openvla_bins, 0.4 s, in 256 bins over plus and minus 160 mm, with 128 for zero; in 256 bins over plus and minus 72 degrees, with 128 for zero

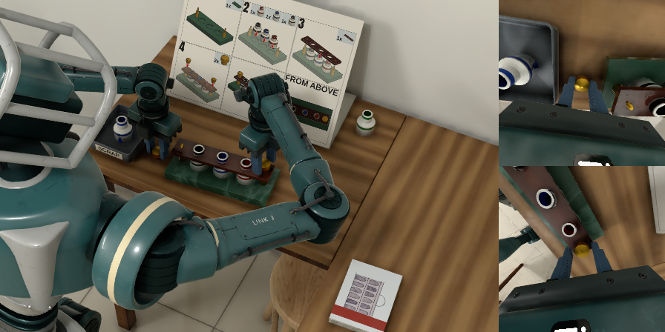R 31 -8 1758, -1 66 75, 65 -57 50, 37. L -206 -36 1863, -2 65 76, 85 41 -33, 26. Base. Camera 1412, 2 -65 -76

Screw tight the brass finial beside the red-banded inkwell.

128 128 128 128 128 128 71 128 128 128 128 128 128 50 128 128 128
